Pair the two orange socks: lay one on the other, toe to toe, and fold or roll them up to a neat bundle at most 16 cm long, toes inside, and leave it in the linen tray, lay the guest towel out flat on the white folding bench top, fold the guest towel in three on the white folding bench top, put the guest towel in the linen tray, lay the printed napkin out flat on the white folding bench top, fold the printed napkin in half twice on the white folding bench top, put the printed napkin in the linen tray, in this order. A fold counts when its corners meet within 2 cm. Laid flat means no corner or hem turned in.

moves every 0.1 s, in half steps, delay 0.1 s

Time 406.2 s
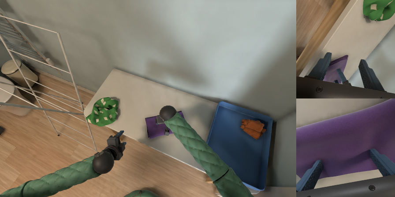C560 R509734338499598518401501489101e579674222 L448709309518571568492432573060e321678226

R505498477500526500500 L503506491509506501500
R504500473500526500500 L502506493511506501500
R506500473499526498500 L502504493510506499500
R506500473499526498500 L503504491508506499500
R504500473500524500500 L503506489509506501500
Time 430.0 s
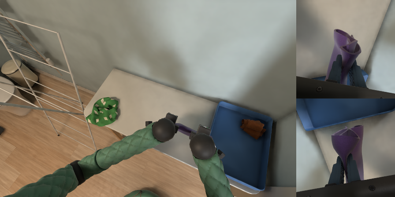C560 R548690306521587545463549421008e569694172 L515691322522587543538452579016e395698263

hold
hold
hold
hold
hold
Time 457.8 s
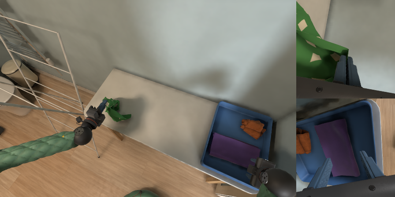C560 R601702269514595529460532414060e552699145 L430678352533521592507402520002e298646256

L547454497500502500500
L547456497498504501500
L547456495
L548456493500504500500
L550456492
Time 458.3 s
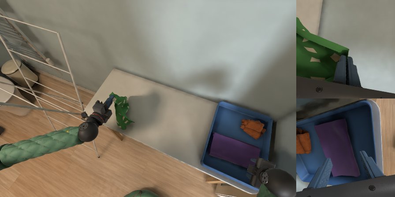C560 R601702269514595529460532414060e552699145 L442667352535522591508402521002e305652263

L549454490500504500500
L551456488498502501500
L554458486498502501500e548528537
L557458488498504501500
L552462491
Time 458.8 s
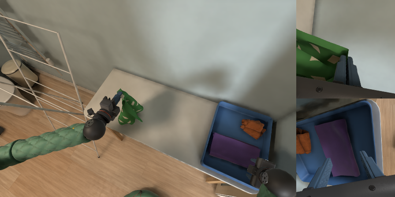C560 R601702269514595529460532414060e552699145 L456656350537523590509403521002e316659272

L532476494
L513488496
hold
hold
hold
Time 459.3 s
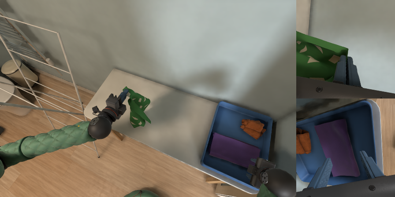C560 R601702269514595529460532414060e551699145 L462652349538524590509403522002e321661274

hold
hold
hold
hold
hold
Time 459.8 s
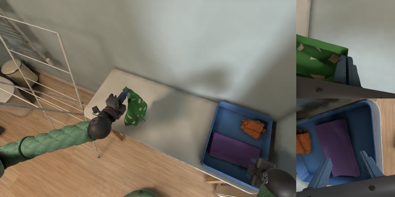C560 R601702269514595529460532414060e551699145 L462652350538524589509403522002e321661274

hold
hold
hold
hold
hold
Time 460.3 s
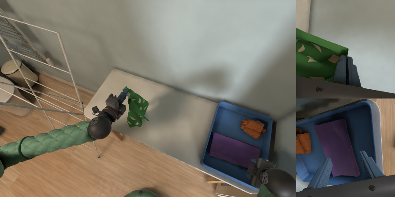C560 R601702269514595529460533414060e551699145 L462652349538524589509403522002e320661274

hold
hold
hold
hold
hold
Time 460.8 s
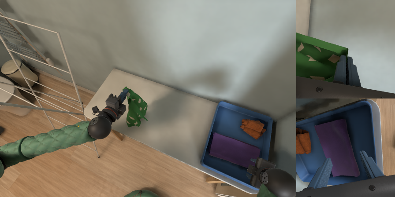C560 R601702269514595529460533414060e551699145 L462652349538524589509403522002e320661274

hold
hold
hold
hold
hold
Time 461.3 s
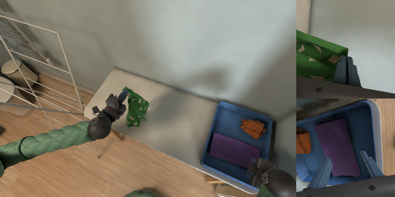C560 R601702269514595529460533414060e551699145 L462652349538524589509403522002e320661274

hold
hold
hold
hold
hold
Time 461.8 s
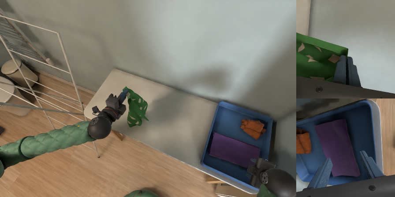C560 R601702269514595529460533414060e551699145 L462652349538524589509403522002e320661274

hold
hold
hold
hold
hold
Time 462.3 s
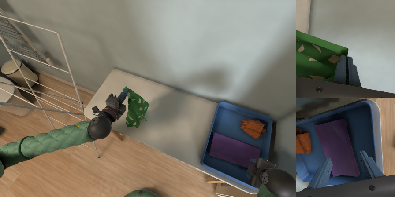C560 R601702269514595529460533414060e551699145 L462652349538524589509403522002e320661274

hold
hold
hold
hold
hold
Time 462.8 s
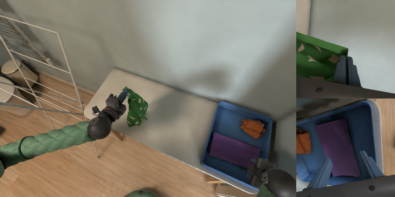C560 R601702269514595529460532414060e551699145 L462652349538524589509403522002e320661274

hold
hold
hold
hold
hold
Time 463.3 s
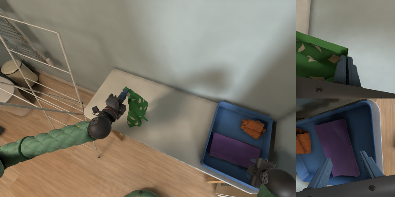C560 R601702269514595529460532414060e551699145 L462652349538524589509403522002e320661274

hold
hold
hold
hold
hold
